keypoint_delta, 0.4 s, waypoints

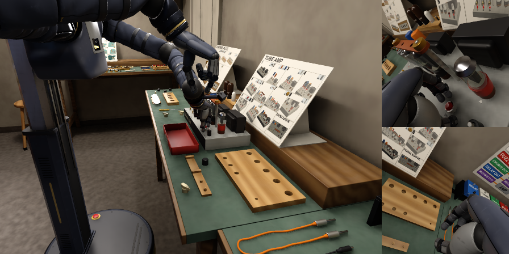R 25 138 587, 0 100 0, 100 0 6, 6, tips 15 32 124, 15 62 125, 6 43 74, -10 40 66, -21 39 60. L 58 379 922, 3 100 8, -33 9 -94, 29, tips 14 -25 125, 23 -69 126, 6 -69 125, -10 -41 65, -21 -40 59. Base. Camera 450, 0 38 92, 100 0 0

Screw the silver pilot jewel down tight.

R500500499496501501505501501t500500500i500500500m500500500r500500500l500500500 L507501498511499512460500498t501494500i500505500m500504501r500501501l500500501 B500500500
